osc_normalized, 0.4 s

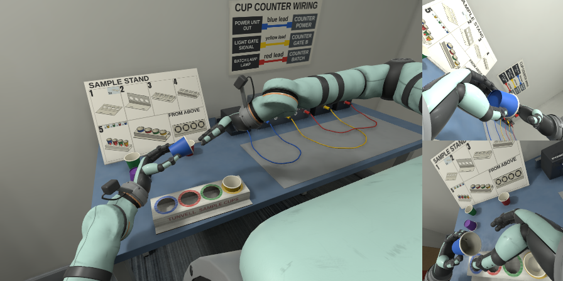R 481 39 179, -4 92 -40, 85 -18 -50, 68, tips 13 -1 104, 18 79 105, 4 80 105. L 482 121 164, 1 -95 30, -100 -1 0, 31, tips 13 -16 105, 17 -60 105, 4 -60 105. Base. Camera 53 185 444, 80 -31 -51, -38 -93 -4

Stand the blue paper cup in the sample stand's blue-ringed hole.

[0.015, 0.059, 0.029, 0.135, 0.051, -0.063, -0.69, 0.000, 0.000, 0.000, 0.000, 0.000, 0.000, 0.000, 0.000, 0.000, 0.000, 0.000, 0.000, 0.000, 0.000, 0.000, 0.59, 0.000, 0.000, 0.000, 0.000, 0.000, 0.000, 0.000, 0.000, 0.000, 0.000, 0.000, 0.000]
